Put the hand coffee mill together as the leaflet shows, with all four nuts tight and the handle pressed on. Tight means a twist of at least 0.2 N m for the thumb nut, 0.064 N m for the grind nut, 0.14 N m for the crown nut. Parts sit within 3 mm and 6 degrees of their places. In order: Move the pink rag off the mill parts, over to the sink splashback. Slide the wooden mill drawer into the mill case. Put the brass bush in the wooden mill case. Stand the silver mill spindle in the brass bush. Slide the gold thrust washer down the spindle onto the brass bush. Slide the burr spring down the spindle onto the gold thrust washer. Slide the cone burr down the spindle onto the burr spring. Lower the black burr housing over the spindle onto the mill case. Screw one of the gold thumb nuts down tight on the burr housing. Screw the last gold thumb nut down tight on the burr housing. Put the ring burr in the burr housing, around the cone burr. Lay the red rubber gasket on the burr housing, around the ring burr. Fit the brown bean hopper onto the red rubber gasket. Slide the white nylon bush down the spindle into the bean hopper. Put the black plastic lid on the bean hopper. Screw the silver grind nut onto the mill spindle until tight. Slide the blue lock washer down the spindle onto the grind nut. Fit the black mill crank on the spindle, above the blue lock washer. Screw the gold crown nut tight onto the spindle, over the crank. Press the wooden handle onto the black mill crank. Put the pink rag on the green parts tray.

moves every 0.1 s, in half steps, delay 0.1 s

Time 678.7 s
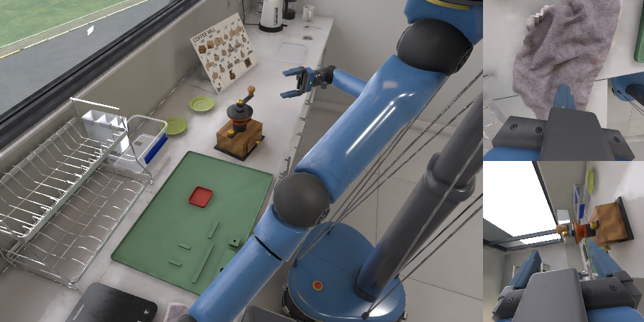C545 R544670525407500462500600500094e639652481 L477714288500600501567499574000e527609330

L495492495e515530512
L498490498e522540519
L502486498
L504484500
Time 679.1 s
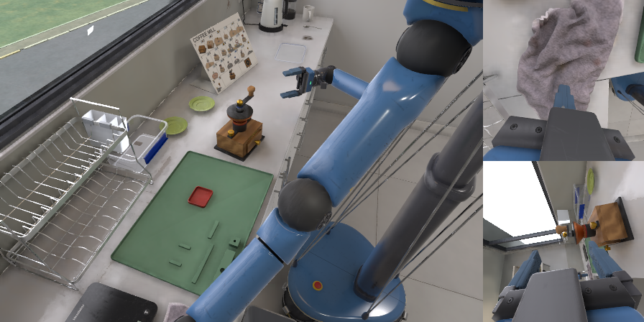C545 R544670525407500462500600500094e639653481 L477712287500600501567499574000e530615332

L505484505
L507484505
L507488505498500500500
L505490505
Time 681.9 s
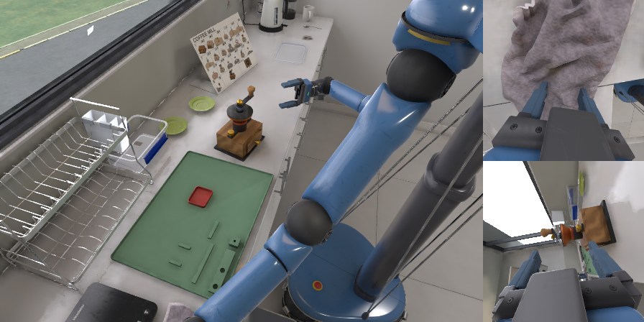C545 R544683525407500462500600500094e639665481 L478721289500600500567500574061e537639338

L502502500
hold
L500500500500500500490
L500500500500500500490
L500500500500500500490
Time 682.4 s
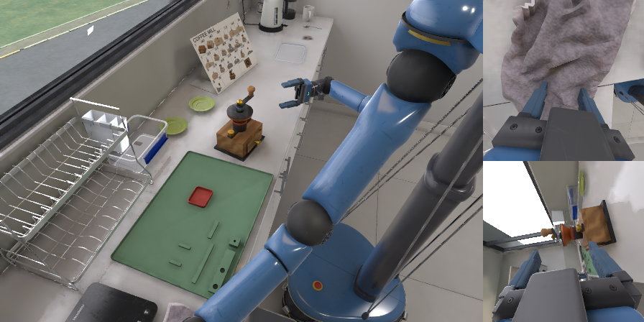C545 R544683525407500462500600500094e639666481 L478721289500600500567500574061e537639338

hold
L500500500500500500490
L502500500500500500490
L500500500500500500490
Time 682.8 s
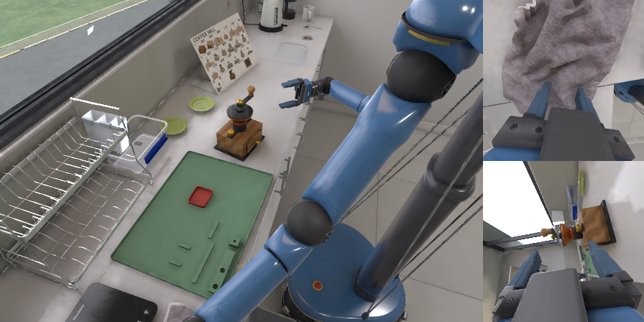C545 R544683525407500462500600500094e639666481 L478721289500600500567500574051e537639338

L500500500500500500490
hold
L502500500500500500490
L500500500500500500490
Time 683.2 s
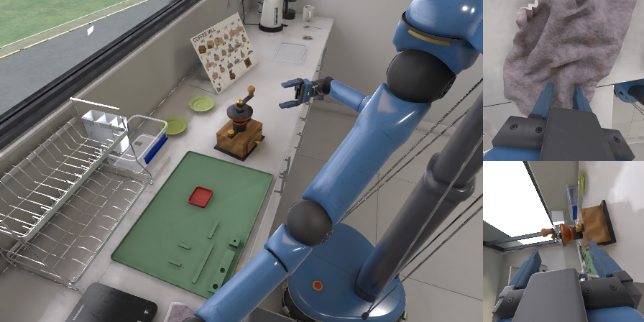C545 R544683525407500462500600500094e639666481 L478721289500600500567500574041e536639338

L500500500500500500490
L500498500500500502490
L500498500500500500490
L500500500500500500490
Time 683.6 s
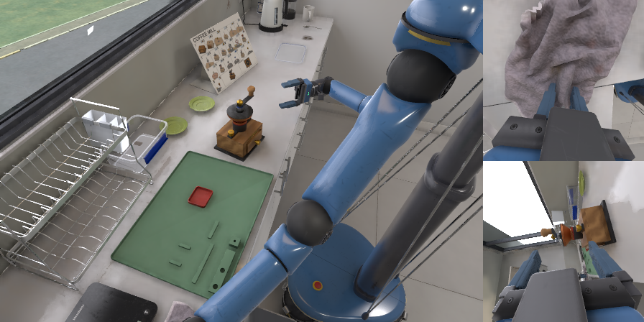C545 R544683525407500462500600500094e639666481 L478721289500600500567500574029e537639339

L500500500500500500490
L502500500500500500490
L500498500500500500494
L500500500500500500495
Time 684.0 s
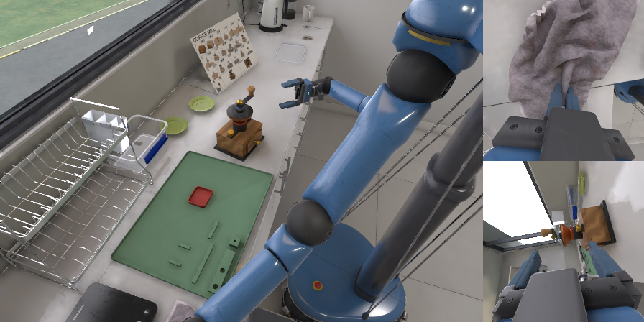C545 R544683525407500462500600500094e639666481 L478721289500600500567500574011e537639338

L500500500500500500495
hold
hold
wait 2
L500500500500500500490
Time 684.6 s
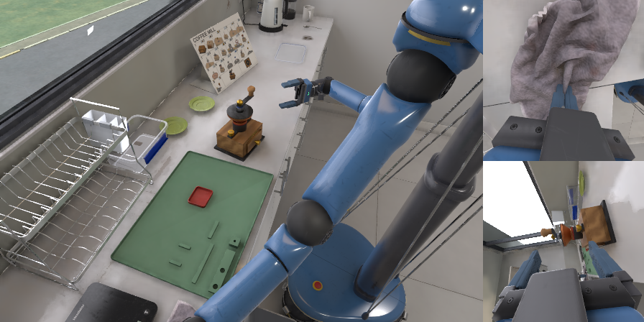C545 R544683525407500462500600500094e639666481 L478721289500600500567500574005e537639338

hold
hold
hold
L502488498
L502474498
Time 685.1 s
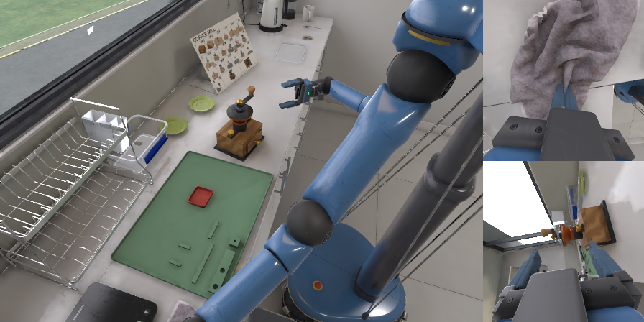C545 R544683525407500462500600500094e639666481 L478721289500600500567500574004e537639338

L504462500
L504450500
L502446502
L500446502
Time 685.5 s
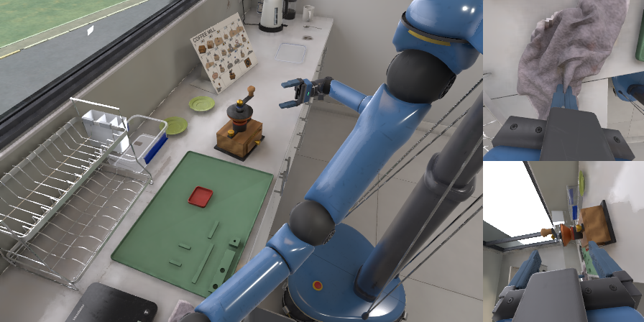C545 R544683525407500462500600500094e639666481 L479713288500600500567500574004e539642340

L498448500
L500448500
L500448498
L500448498
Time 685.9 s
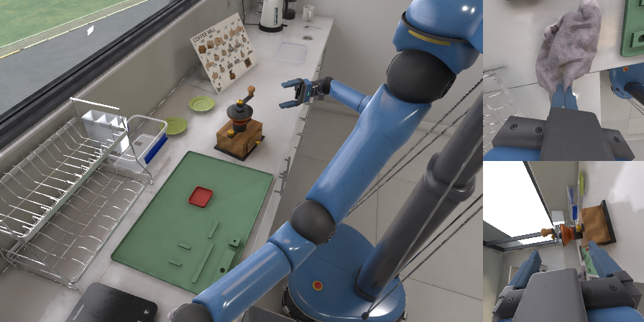C545 R544683525407500462500600500094e639666481 L479701289500600500567500574004e540643341

L500446500
L497448506502498500500
L494452515502496500500
L489456527500494500500
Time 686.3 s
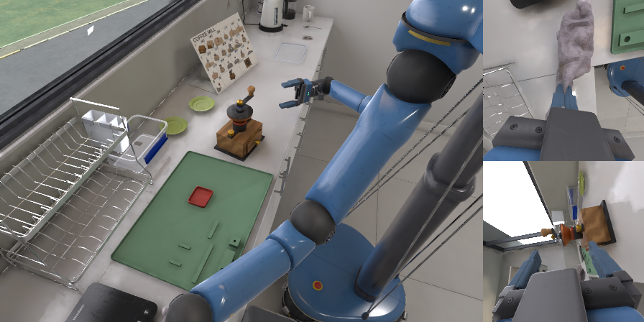C545 R544683525407500462500600500094e639666481 L479690289500600500567500574004e539642340

L483472542500492500500
L477488554500490500500
L475496555500488498500
L475498555502488500500
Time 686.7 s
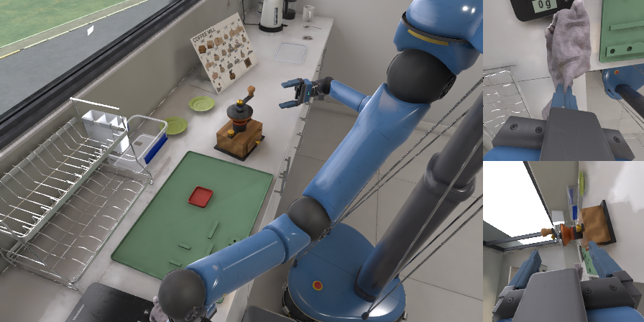C545 R544683525407500462500600500094e639666481 L474683299500600500562500579004e537643346

L475498555502488500500
L477498556500488500500
L475498555500488500500
L475498555500488500500
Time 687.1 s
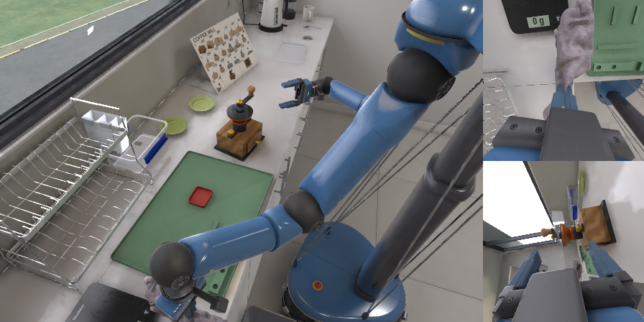C545 R544683525407500462500600500094e639666481 L469683309500600500555500583004e536644350

L475498557502488500500
L475498557502488500500
L475498557500488500500
L475498555500486500500
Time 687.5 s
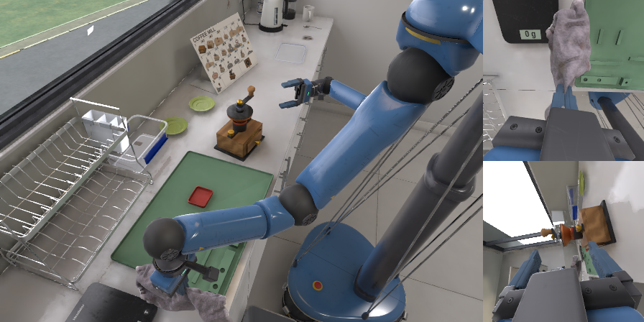C545 R544683525407500462500600500094e639666481 L463683323500600500546500589004e533645357

L475500555502488500500
L473498555502488502500
L475498555500488502500
L475498553500488500500
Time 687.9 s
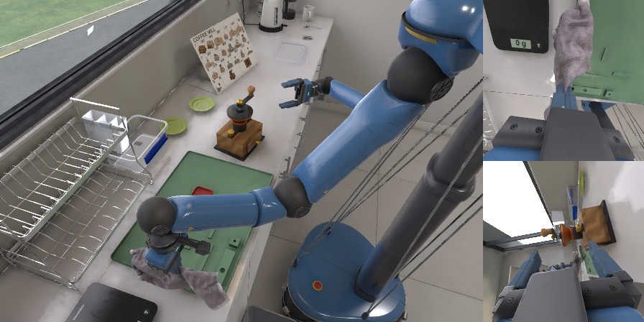C545 R544683525407500462500600500094e639666481 L458683334499600501539500592004e531645360

L475498553500488500500
L475498553500488500500
L477498554502488500500
L480502550502488500500
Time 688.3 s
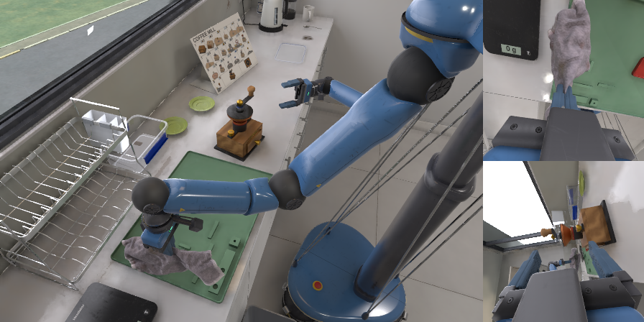C545 R544683525407500462500600500094e639666481 L452682348499600500529500596004e527643367

L486512531
L495516511
L500512502
hold
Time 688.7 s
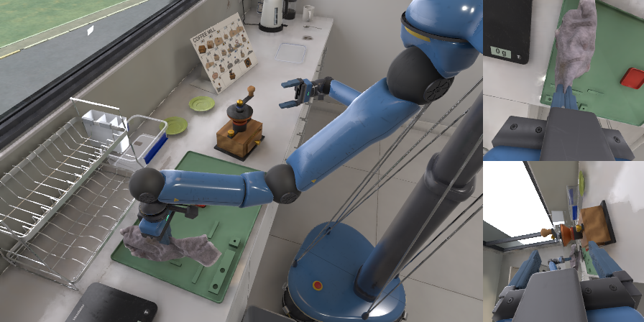C545 R544683526407500462500600500094e639666481 L449684353499600501525499597004e526643368

hold
hold
L500498500498498500500
hold
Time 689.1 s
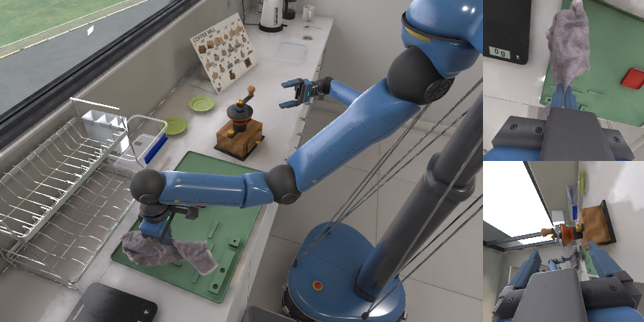C545 R544683525407500462500600500094e639666481 L449685353499600501525499597004e526643369

hold
hold
hold
hold
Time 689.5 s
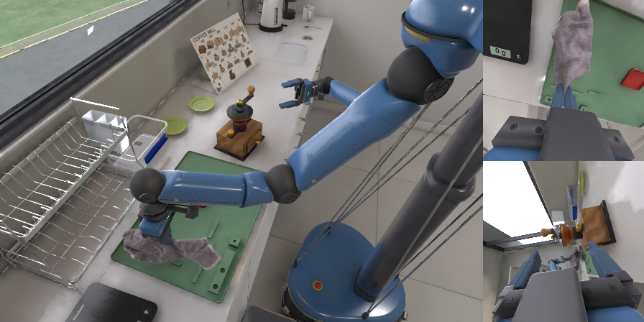C545 R544683525407500462500600500094e639666481 L449685353499600500525500597004e526643369

hold
hold
hold
hold
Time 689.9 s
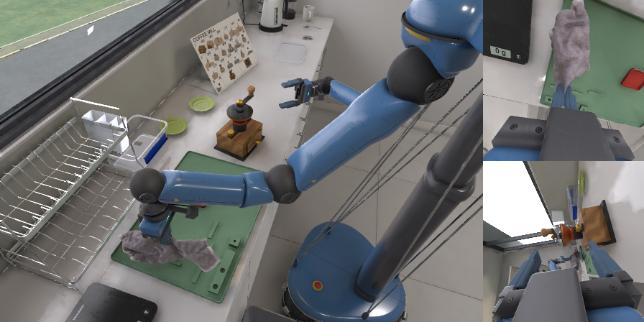C545 R544683525407500462500600500094e639666481 L449685353499600500525500597004e526643369

hold
hold
hold
hold
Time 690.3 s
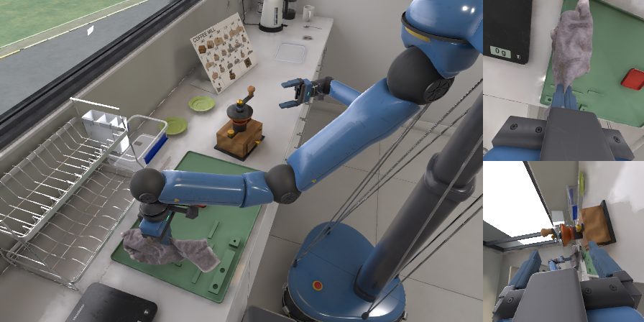C545 R544683525407500462500600500094e639666481 L449685353499600500525500597004e526643369

hold
hold
hold
hold
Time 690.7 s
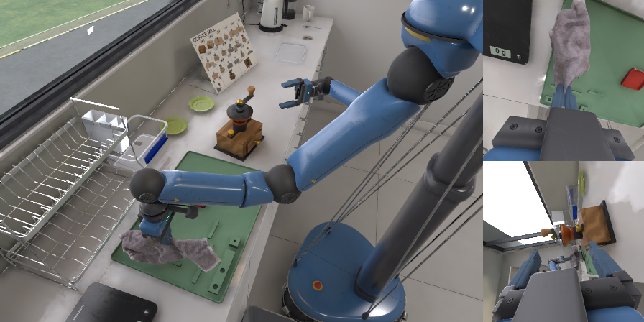C545 R544683525407500462500600500094e639666481 L449685353499600500525500597004e526643369

hold
hold
hold
hold
